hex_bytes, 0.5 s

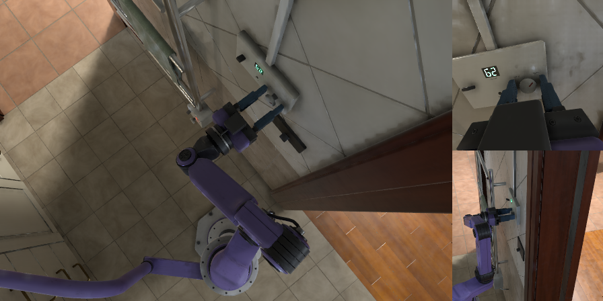R 88 770 232, 79 0 62, 62 0 -79, 44. Camera 2062, -1 99 16, 100 1 0

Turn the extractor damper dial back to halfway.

8008008008008008009D4
